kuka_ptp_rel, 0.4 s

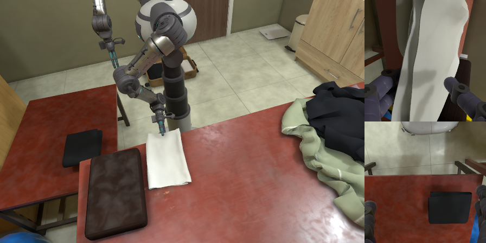R joints 138 3 39 122 -51 -35 -15, 253 -50 961, 0 0 -100, 0 100 0, 83, tips 0 -50 96, 8 49 97, -8 49 97. L joints 61 2 15 96 -108 -89 31, 133 282 743, 10 91 -40, 5 40 92, 29, tips 0 22 96, 8 -18 97, -8 -18 97. Torso joints 359. Camera 167 888 1472, -14 -66 -74, -95 29 -8

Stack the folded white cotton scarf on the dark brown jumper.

L: GRIP(13.2)
L: SET_thumb({thumb_x 0.0, thumb_y -6.9, thumb_z 0.0})
L: SET_index({index_x 0.0, index_y 5.5, index_z 0.0})
L: SET_middle({middle_x 0.0, middle_y 6.6, middle_z 0.0})
